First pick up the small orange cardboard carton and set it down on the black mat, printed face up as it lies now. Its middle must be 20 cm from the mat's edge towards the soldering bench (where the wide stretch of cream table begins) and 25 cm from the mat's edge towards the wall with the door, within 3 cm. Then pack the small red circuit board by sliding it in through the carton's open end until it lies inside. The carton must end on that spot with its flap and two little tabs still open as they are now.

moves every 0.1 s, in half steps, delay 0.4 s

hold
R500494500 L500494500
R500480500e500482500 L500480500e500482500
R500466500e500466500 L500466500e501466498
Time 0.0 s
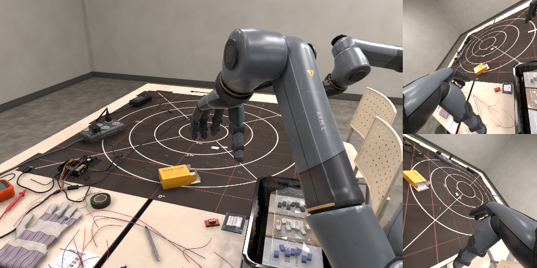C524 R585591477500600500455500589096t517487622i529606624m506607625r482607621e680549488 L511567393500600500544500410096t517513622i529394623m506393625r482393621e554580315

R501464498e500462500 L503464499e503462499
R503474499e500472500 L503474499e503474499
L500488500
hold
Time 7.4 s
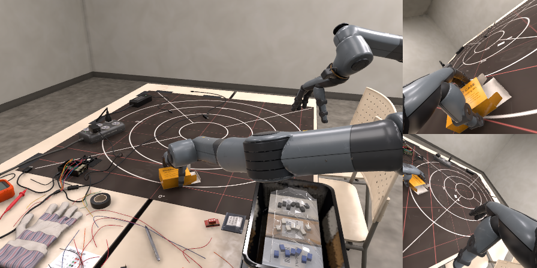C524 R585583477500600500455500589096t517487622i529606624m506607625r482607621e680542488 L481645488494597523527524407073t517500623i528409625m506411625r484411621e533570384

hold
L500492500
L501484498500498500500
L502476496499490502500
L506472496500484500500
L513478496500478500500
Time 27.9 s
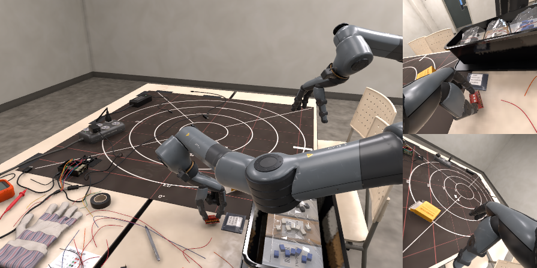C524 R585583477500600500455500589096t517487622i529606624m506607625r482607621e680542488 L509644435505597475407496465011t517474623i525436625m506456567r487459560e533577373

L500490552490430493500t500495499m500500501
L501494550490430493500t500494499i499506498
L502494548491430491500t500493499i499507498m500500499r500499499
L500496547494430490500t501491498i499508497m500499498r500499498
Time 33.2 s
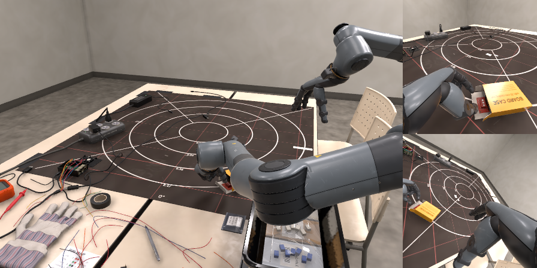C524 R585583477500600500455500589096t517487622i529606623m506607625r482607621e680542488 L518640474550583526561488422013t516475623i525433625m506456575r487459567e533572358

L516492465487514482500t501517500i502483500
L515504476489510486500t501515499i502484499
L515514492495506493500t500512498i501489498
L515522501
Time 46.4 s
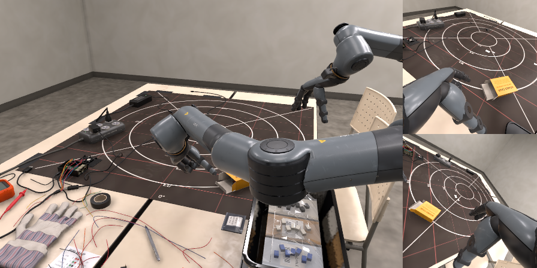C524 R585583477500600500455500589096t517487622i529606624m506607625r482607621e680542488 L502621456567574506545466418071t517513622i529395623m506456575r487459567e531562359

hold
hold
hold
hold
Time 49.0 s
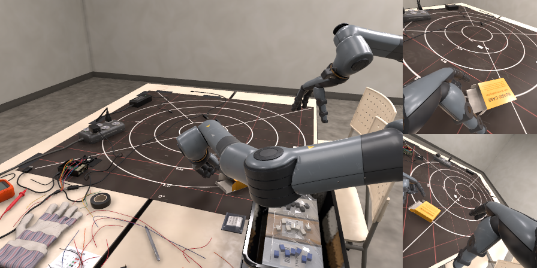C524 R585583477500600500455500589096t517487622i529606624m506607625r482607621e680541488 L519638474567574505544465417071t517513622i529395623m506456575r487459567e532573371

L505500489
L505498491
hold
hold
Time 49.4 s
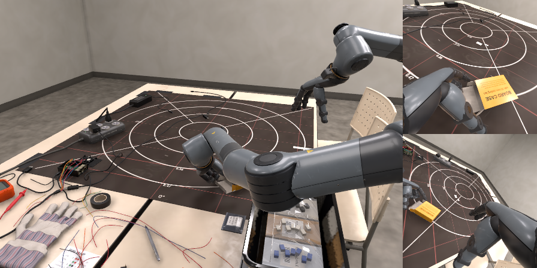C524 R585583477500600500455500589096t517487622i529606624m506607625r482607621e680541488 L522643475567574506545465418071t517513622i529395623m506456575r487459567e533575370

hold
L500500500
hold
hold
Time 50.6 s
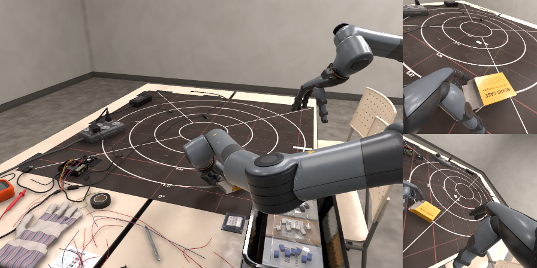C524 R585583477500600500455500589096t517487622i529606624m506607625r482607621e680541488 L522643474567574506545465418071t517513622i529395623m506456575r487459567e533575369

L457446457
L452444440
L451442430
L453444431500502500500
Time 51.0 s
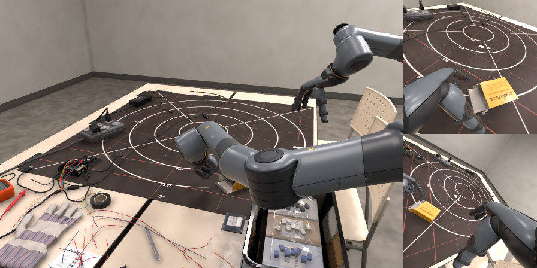C524 R585583477500600500455500589096t517487622i529606624m506607625r482607621e680541488 L516636472567574506545465418071t517513622i529395623m506456575r487459567e532573369

L464456448
L476472468
L489486486
Le500492500
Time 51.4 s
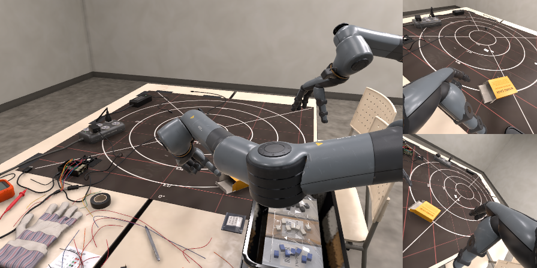C524 R585583477500600500455500589096t517487622i529606624m506607625r482607621e680542488 L504622457567574506545466418071t517513622i529395623m506456575r487459567e531563359

hold
hold
hold
hold
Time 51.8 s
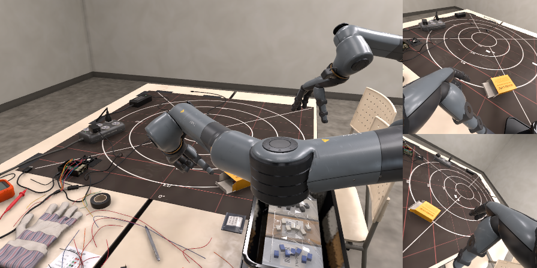C524 R585583477500600500455500589096t517487622i529606624m506607625r482607621e680541488 L501618453567574506545466418071t517513622i529395623m506456575r487459567e531561357

hold
hold
hold
hold
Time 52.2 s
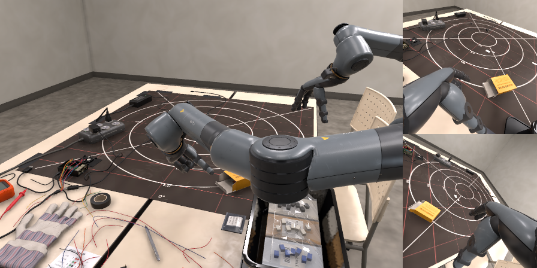C524 R585583477500600500455500589096t517487622i529606624m506607625r482607621e680541488 L501619453567574505545465418071t517513622i529395623m506456575r487459567e531560357

hold
hold
hold
hold
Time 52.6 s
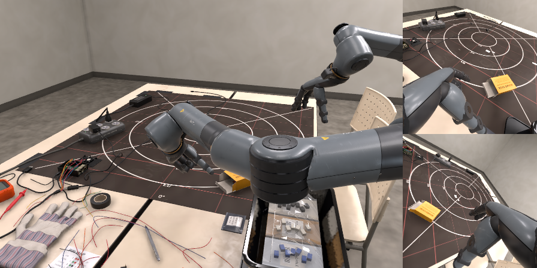C524 R585583477500600500455500589096t517487622i529606624m506607625r482607621e680541488 L501619453567574505545465418071t517513622i529395623m506456575r487459567e531560357

hold
hold
hold
hold
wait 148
done
